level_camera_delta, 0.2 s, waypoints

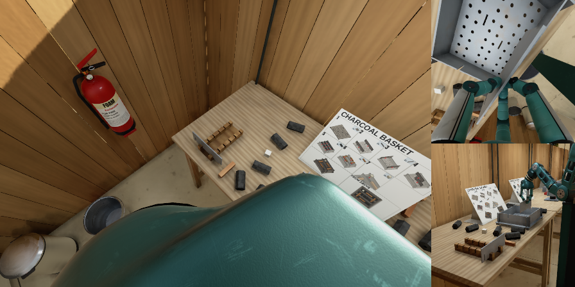R 316 671 117, 0 100 0, -73 0 -69, 0, tips 0 -11 152, 5 3 152, -6 3 150. Base. Camera 850, 0 86 52, 100 0 0

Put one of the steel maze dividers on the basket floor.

R513499510500500500521t501525484i474488480m524486480 B500500500
